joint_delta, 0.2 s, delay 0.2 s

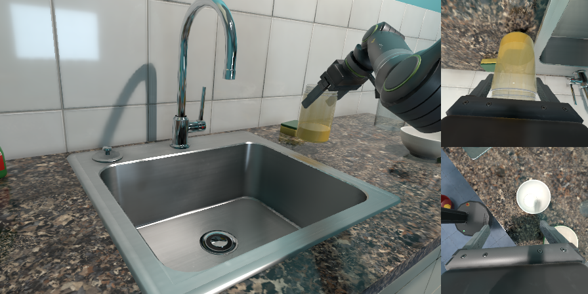R joints 50 -8 71 25 -111 105, 603 13 1142, -5 41 -91, 98 20 4, 110. L joints 17 29 91 0 -79 47, 587 482 1050, 47 44 -76, -69 73 0, 88. Torso joints 930. Camera -260 617 1190, 93 13 -34, 17 -98 8

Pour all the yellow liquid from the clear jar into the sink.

R499499502499499500500 L480521522518495511490
